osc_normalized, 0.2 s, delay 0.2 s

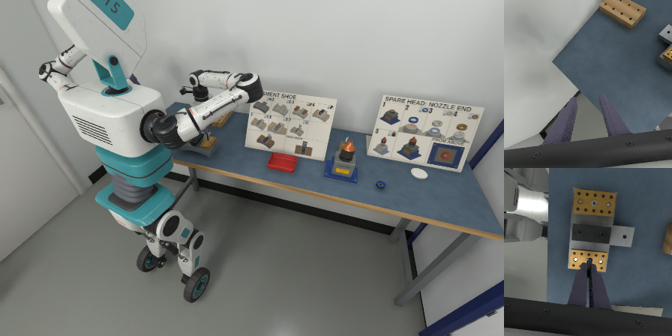R 372 -114 128, 1 0 -100, 99 13 1, 5. L 384 330 285, 42 0 -91, -45 -87 -21, 44. Base. Camera -410 -799 779, 65 36 -67, 48 -88 0

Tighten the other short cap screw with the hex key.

[0.011, 0.006, 0.000, 0.000, 0.000, 0.000, 1.00, 0.000, 0.000, 0.000, 0.000, 0.000, 0.000, 0.32, 0.000, 0.000, 0.000]
